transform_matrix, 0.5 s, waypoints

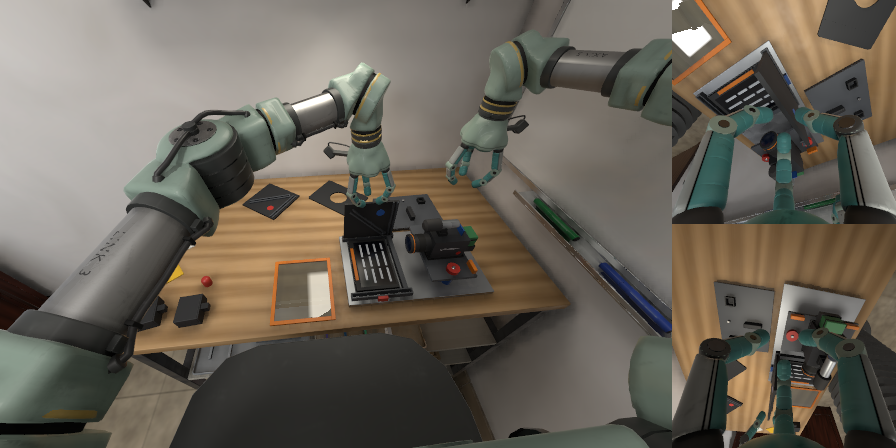R 570 -372 990, 0 0 -100, -94 34 0, 40, tips 0 -28 147, 24 14 147, -24 14 147. L 557 -138 956, 1 -14 -99, 100 1 1, 30, tips 0 23 147, 20 -12 147, -20 -11 146. Base. Head -6 46. Camera 107 -11 1341, 69 -7 -72, -10 -100 0
right matrix: -0.338 -0.941 -0.001 0.570 -0.941 0.338 0.002 -0.372 -0.001 0.002 -1.000 0.990; gripper: 0.040; thumb: 0.000 -0.028 0.147; index: 0.024 0.014 0.147; middle: -0.024 0.014 0.147
left matrix: -0.005 1.000 0.006 0.557 0.990 0.006 -0.139 -0.138 -0.139 0.005 -0.990 0.956; gripper: 0.030; thumb: 0.000 0.023 0.147; index: 0.020 -0.012 0.147; middle: -0.020 -0.011 0.146
base: 0.000 0.000 0.000
head: -0.100 0.799

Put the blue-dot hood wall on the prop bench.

right matrix: -0.338 -0.941 -0.001 0.570 -0.941 0.338 0.002 -0.373 -0.001 0.002 -1.000 0.990; middle: -0.025 0.014 0.147
left matrix: -0.006 1.000 0.003 0.559 0.990 0.007 -0.137 -0.144 -0.137 0.002 -0.991 0.933; thumb: 0.000 0.023 0.146; middle: -0.020 -0.012 0.147
head: -0.100 0.796
